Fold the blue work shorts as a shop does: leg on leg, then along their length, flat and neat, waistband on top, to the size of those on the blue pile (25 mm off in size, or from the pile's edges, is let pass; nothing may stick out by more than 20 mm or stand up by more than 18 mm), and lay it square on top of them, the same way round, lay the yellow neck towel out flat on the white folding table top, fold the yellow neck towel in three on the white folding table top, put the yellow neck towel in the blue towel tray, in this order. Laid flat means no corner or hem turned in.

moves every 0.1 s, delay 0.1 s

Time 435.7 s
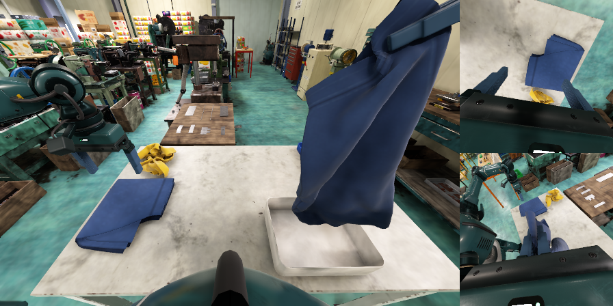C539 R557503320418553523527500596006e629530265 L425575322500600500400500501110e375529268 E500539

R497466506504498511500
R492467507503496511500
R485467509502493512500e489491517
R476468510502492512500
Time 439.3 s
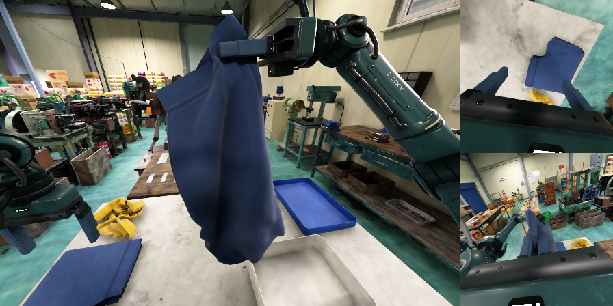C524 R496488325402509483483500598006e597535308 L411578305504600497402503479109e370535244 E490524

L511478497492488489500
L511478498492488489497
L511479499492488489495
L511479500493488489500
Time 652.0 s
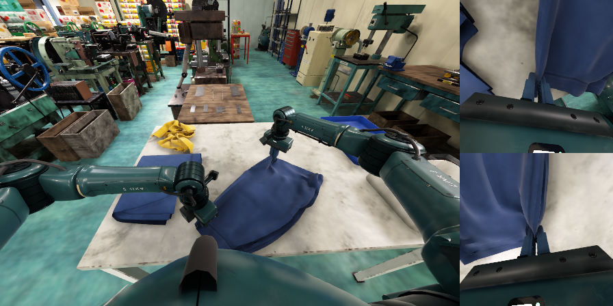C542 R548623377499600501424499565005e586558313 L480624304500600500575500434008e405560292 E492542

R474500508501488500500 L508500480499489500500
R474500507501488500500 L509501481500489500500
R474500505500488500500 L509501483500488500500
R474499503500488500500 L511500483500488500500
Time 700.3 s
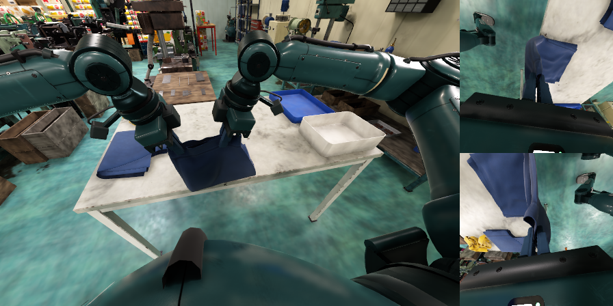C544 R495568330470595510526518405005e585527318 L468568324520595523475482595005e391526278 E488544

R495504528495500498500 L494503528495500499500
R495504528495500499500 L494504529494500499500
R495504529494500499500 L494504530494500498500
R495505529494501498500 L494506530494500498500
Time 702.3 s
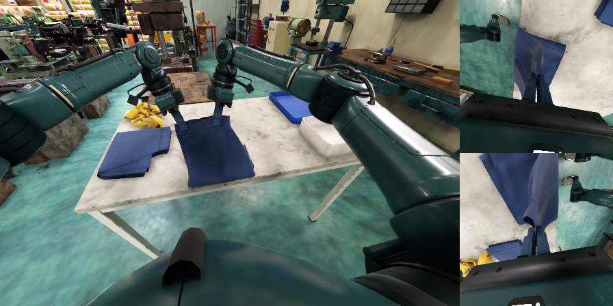C544 R488577367477596483526489404005e554534325 L461578360528596497475510596005e414534295 E488544

hold
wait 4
R500499499 L500500499 B501500500
R500499498 L500500498 B502500500
R501500497e503496500 L500500497 B503500500
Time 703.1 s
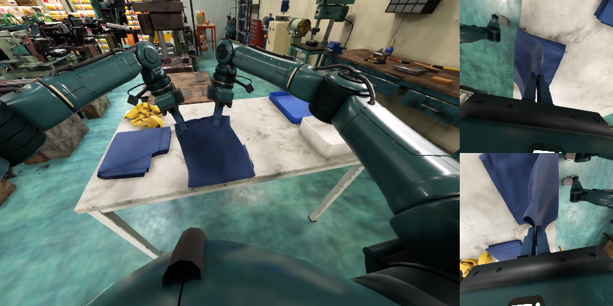C544 R488577367477596483526489404005e554534325 L461578360528596497475510596005e414534295 E488544

R501500496 L501500496e497496499 B504500500
R501499495 L501499495 B505500500
R501499494 L501499495 B506500500
R501501493 L501501493 B507499500
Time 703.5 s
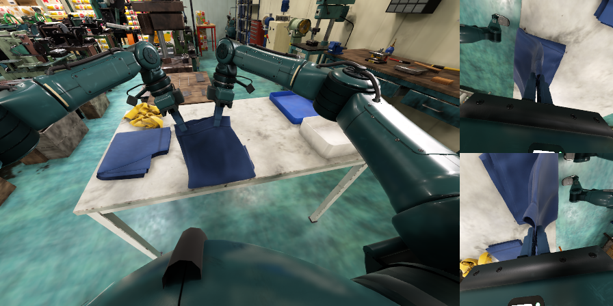C544 R488577365477596483526489404005e556532325 L461577359527596497475510596005e413533294 E488544

R501500493 L501500492 B508499500
R501499492 L501500491 B509499500
R501499490 L501500491 B509500500
R501500489 L501500490 B510500500
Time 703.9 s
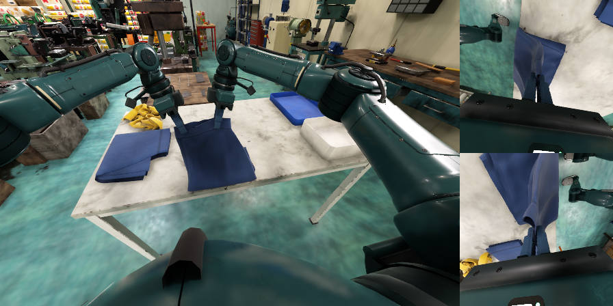C544 R488577362477596483526489404005e559533325 L462577356527596497475510596005e410533292 E488544

R502500489 L502500488 B511499500
R502500488 L502500488 B513499500
R503500488 L502500487 B513499500
R502500487 L502500487 B514499500
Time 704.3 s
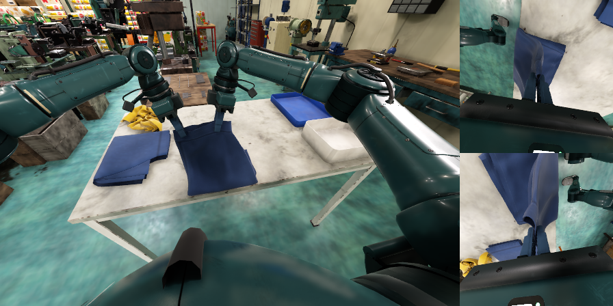C544 R489577358477596483526489404005e563533325 L462578352527596497475510596005e406534291 E488544

R502499486 L502500486 B514499500
R502499485 L503500485 B515499500
R502500485 L502500484 B516499500
R502500484 L502500484 B516499500
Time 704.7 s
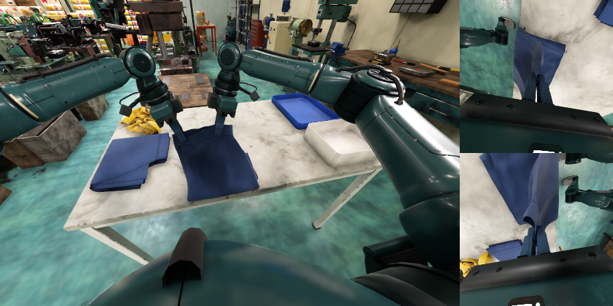C544 R490577352477596483526489404005e567533324 L464578345527596497475510596005e402534288 E488544

R503500483 L502500484 B516499500
R503499483 L502500483e492496494 B517499500
R503499483e509497498 L502499482 B518499501
R502500483 L502500483 B518499501
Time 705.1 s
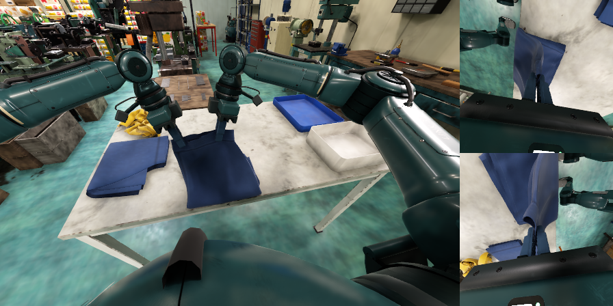C544 R491577346477596483526489404005e571534324 L464578339528596497475510596005e398534287 E488544

R502500483 L503500483 B517499500
R503500482 L503500482 B518499500
R503499482 L503499482 B518499500
R503500482 L502500482 B518499500
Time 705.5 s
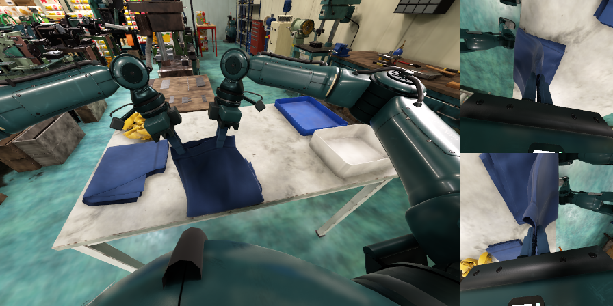C544 R492577338477596483526489404005e575533323 L466578331527596497475510596005e395533283 E488544

R502500482 L503500482 B518499500
R503499482 L503500482 B518499500
R503500483 L503500483 B518499500
R503500483 L502500483 B517499500
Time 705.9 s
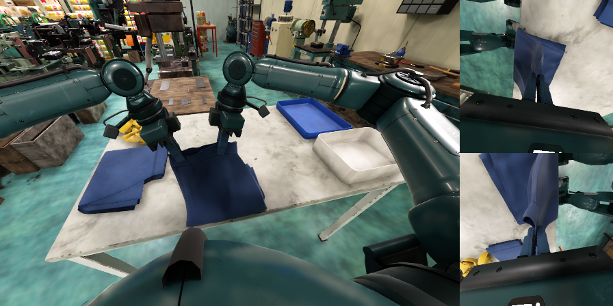C544 R493577331477596483526489404005e578534323 L467578325528596497475510596005e392533282 E488544

R502500482e505496498 L502500482 B517499500
R502500483 L502500483 B517499500
R503499484 L502500484 B517499500
R503499485 L503500485 B516499500
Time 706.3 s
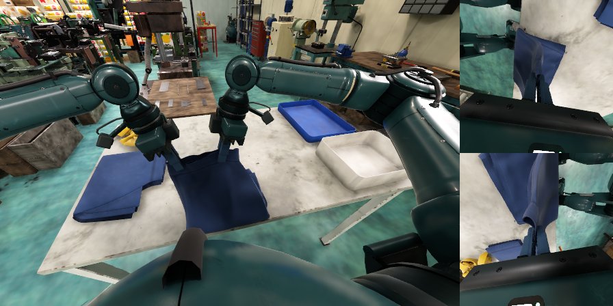C544 R494577324477596483526489404005e580533322 L468578317527596497475510596005e389533279 E488544

R502499485 L503500485 B516499500
R502500485 L502499485 B515499500
R502500486 L501500486 B514499500
R502500486 L502500486 B513499500
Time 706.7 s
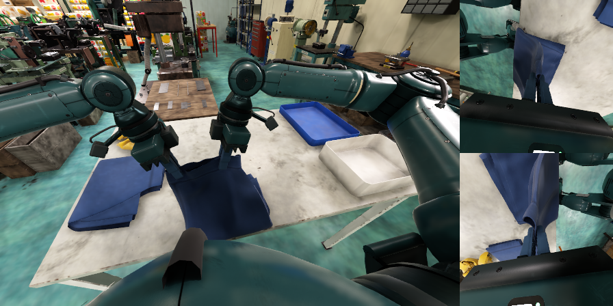C544 R495577317477596483526489404005e582532320 L469578310528596497475510596005e388533277 E488544

R502500487 L502500487 B513500500
R502500488 L502500488 B512500500
R502500489 L501500490e498495497 B512499500
R502499490 L502500490 B511499500
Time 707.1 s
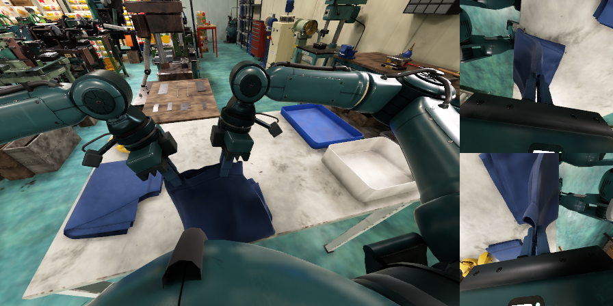C544 R496577311477596483526489404005e583532320 L470578305528596497475510596005e387533275 E488544

R502499491 L502499490 B510499500
R501500492 L501500491 B508500500
R500500492 L500500492 B507500501
R501500493 L501500493 B507500500
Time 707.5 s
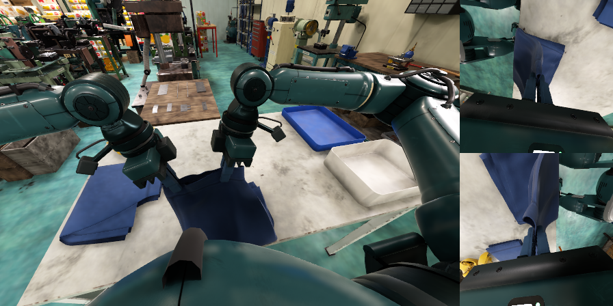C544 R497577307477596483526489404005e584532319 L470578301528596497475510596005e386532274 E488544

R501500494 L501500494 B506499500
R501500496 L501500496 B505499500
R501499496 L501500496 B503500500
R500499497 B502500500
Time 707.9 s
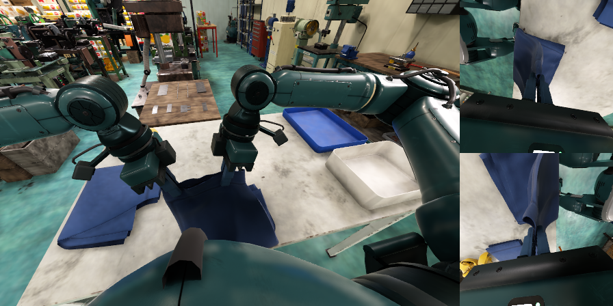C544 R497577305477596483526489404005e584532320 L471578298528596497475510596005e386532274 E488544

B502500500
L500500499
hold
hold
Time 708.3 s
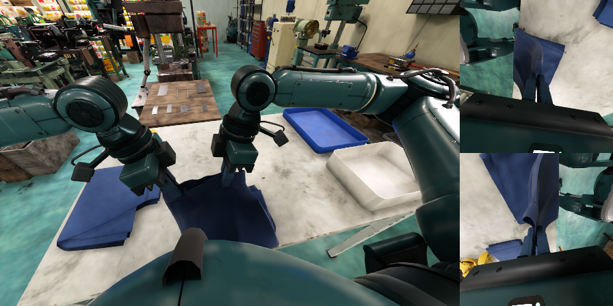C544 R497577304477596483526489404005e584532320 L471578298528596497475510596005e385532274 E488544

hold
hold
hold
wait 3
R499505506497501499500 L499505506498501499500
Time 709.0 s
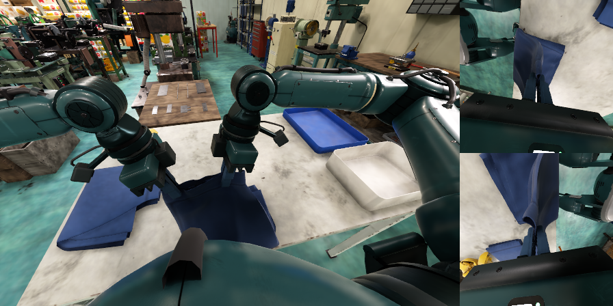C544 R497577304477596483526489404005e584532319 L471578298528596497475510596005e385532274 E488544

R498510512495501499500 L498511513495501499500
R498514517494501499500 L497515519493501499500
R498515519494501499500 L498516521494501499500
R498516519494502498500 L498516521495501499500
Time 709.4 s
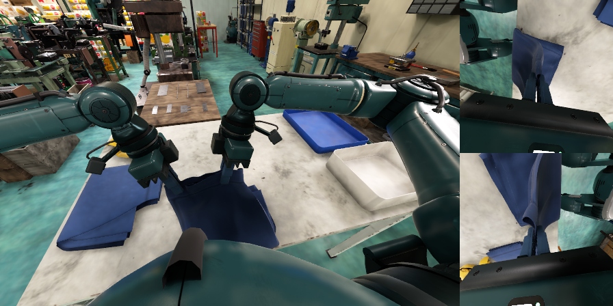C544 R496581309479595477525482405005e583535320 L470582303529595489477518596005e387535275 E488544

R498517520494502498500 L497517522495501499500
R498518519495502498500 L497517521494501499500
R498518518495501499500 L497518519494501498500
R497518517494501499500 L497518517494501498500
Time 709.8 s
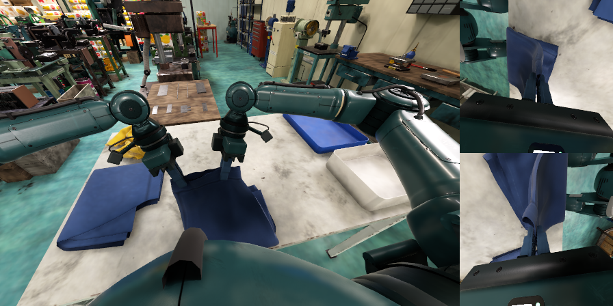C544 R495589317481593469522474406005e581540321 L469589312530593481479526594005e390540279 E488544

R497519516493501498500 L497518517493501498500
R498519516492502498500 L497519517493501499500
R499519515492502498500 L497520516493501499500
R498519515493502499500e488509502 L496521515493501499500e514509510
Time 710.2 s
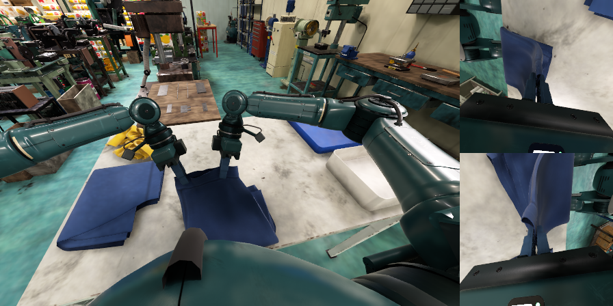C544 R494596324482590460519463409005e576545322 L467597319532590471481536592005e394545283 E488544

R497519513493501499500 L496520514492501499500
R498520513492501498500 L497520514492501498500
R499522512492501498500 L498520513493501498500
R498522510493501499500 L499522511493501499500
